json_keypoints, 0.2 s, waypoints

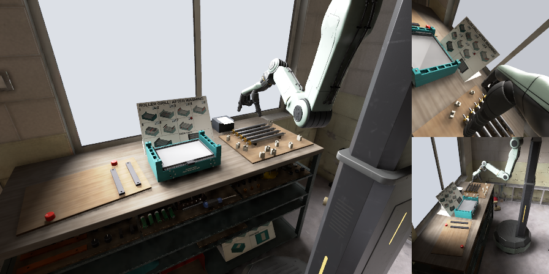R 572 -50 245, 0 0 -100, 90 44 0, 77, tips 19 -11 148, 20 118 151, 8 52 89, -13 48 80. Base. Camera -350 574 633, 83 -34 -44, -38 -92 -1
{"arm": {"points": [571.7, -49.8, 364.9, 528.1, -70.7, 244.9, 615.2, -28.4, 244.9], "thumb": [19.5, -11.0, 147.7], "index": [19.8, 117.6, 150.6], "middle": [7.7, 52.4, 89.2], "ring": [-13.5, 48.3, 79.7]}, "base": [0.0, 0.0, 0.000]}

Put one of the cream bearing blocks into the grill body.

{"arm": {"points": [571.5, -48.8, 364.8, 531.3, -64.4, 244.8, 611.6, -32.9, 244.8], "thumb": [19.5, -1.0, 148.7], "index": [19.8, 112.6, 149.6], "middle": [7.7, 52.7, 88.9], "ring": [-13.5, 48.3, 79.8]}, "base": [0.0, 0.0, 0.001]}
